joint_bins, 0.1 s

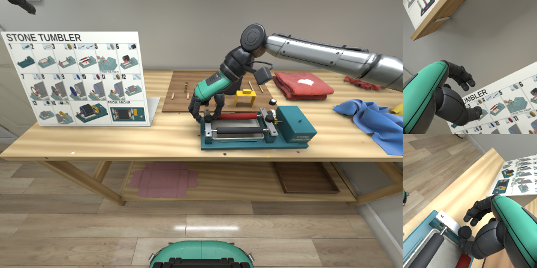R joints 110 36 -92 91 122 -65 -51, 519 -18 83, 0 0 -100, -16 99 0, 32, tips 15 23 124, 24 70 125, 6 70 125, -10 40 66, -21 40 59. L joints 145 76 -94 114 64 -73 49, 574 335 353, 48 9 -87, -86 -15 -49, 38, tips 15 -20 125, 24 -73 125, 6 -73 125, -10 -40 66, -21 -39 59. Torso joints 142. Base. Head 0 34. Camera 201 0 374, 65 0 -76, 0 -100 0

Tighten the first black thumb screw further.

128 128 128 128 128 128 128 59 128 130 128 128 126 128 128 126 128 128 128 128 128 128 128 128 128 128 128 128 128 128 101 128 128 128 128 128 128 128 128 128 128 128 128 128 128 128 128 128 128 128 128 128
